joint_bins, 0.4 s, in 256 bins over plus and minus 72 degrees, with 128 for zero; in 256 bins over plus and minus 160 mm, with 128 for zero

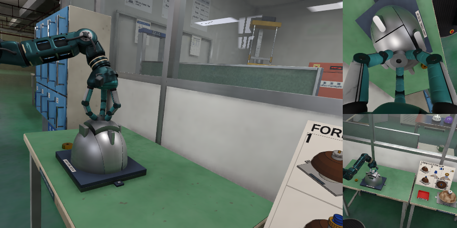R joints -8 25 86 -27 -82 -138, 561 22 178, -1 1 -100, -80 60 1, 30, tips 0 -24 151, 19 11 151, -21 12 152. Torso joints 811. Base. Camera 559 -705 334, 31 93 -18, 95 -30 11

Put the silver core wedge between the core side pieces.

127 127 127 127 130 129 27 128 129 128 129 128 130 128 127 127 128 128 128 128
